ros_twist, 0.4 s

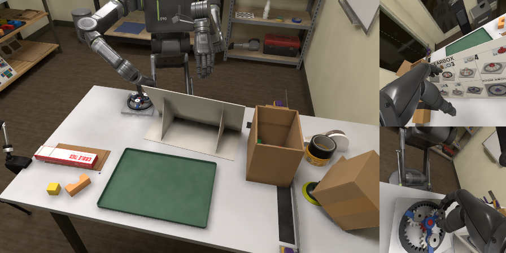R 450 -157 64, 0 1 -100, -69 72 1, 28, tips 15 25 124, 23 69 125, 7 69 125, -10 40 66, -21 39 59. L 622 82 304, 0 0 -100, -100 0 0, 96, tips 15 12 123, 21 -106 124, 4 -106 125, -13 -107 122, -28 -104 102. Base. Camera 1589 -77 871, -73 10 -67, 11 99 2

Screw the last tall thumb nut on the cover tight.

right_twist: {linear: {x: 0.000, y: 0.002, z: 0.000}, angular: {x: 0.01, y: 0.01, z: 2.00}}
right_gripper: {position: 0.028}
right_thumb: {thumb_x: 0.000, thumb_y: 0.000, thumb_z: 0.000}
right_index: {index_x: 0.000, index_y: 0.000, index_z: 0.000}
right_middle: {middle_x: 0.000, middle_y: 0.000, middle_z: 0.000}
right_ring: {ring_x: 0.000, ring_y: 0.000, ring_z: 0.000}
right_little: {little_x: 0.000, little_y: 0.000, little_z: 0.000}
left_twist: {linear: {x: 0.000, y: 0.001, z: 0.000}, angular: {x: 0.00, y: 0.00, z: 0.00}}
left_gripper: {position: 0.096}
left_thumb: {thumb_x: 0.000, thumb_y: 0.000, thumb_z: 0.000}
left_index: {index_x: 0.000, index_y: 0.000, index_z: 0.000}
left_middle: {middle_x: 0.000, middle_y: 0.000, middle_z: 0.000}
left_ring: {ring_x: 0.000, ring_y: 0.000, ring_z: 0.000}
left_little: {little_x: 0.000, little_y: 0.000, little_z: 0.000}
cmd_vel: {linear: {x: 0.000, y: 0.000}, angular: {z: 0.000}}
